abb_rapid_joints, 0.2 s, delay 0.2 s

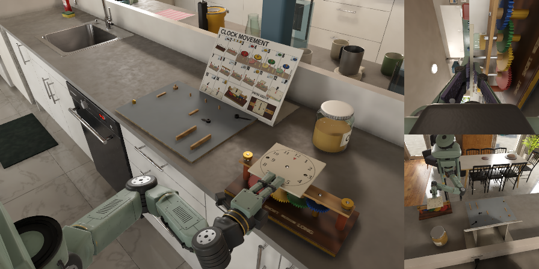R joints -31 71 80 135 14 -107 22, 750 -162 139, 99 13 0, 0 0 -100, 6. Torso joints 621. Base. Camera 264 -477 719, 51 61 -60, 75 -66 -5
MoveAbsJ [-30.8,70.8,79.7,134.9,13.7,-107.1,21.6], vmax, fine, tool0;
g_MoveTo 5.5;
Set_torso [620.7];
Set_base [0.0,0.0,0.0];

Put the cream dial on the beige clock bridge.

MoveAbsJ [-31.3,70.1,81.2,134.8,14.8,-106.6,20.9], vmax, fine, tool0;
g_MoveTo 0.0;
